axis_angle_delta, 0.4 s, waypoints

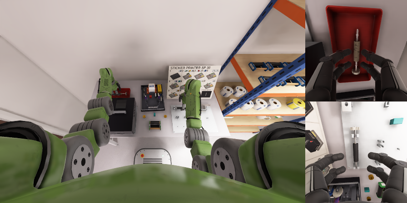R 494 -246 83, -1 0 -100, -100 -1 1, 53, tips 18 -34 134, 18 34 134, -18 34 134, -18 -34 133. L 646 326 55, 9 0 -100, 100 0 9, 23, tips 18 19 147, 18 -20 147, -18 -19 146, -18 19 146. Base. Head 0 60. Camera 101 1 827, 50 0 -87, 0 -100 0

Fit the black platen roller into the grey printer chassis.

right position: 0.0 0.0 0.0; rotation: 0.99 0.17 0.03 0.1; thumb: 0.0 0.0 0.0; index: 0.0 0.0 0.0; middle: 0.0 0.0 -0.1; ring: 0.0 0.0 0.0
left position: 0.0 0.1 2.1; rotation: -0.14 0.60 0.79 0.3; gripper: 2.3; thumb: 0.0 0.0 0.0; index: 0.0 0.0 0.0; middle: 0.0 0.0 0.0; ring: 0.0 0.0 0.0
base: 0.0 0.0 0.0
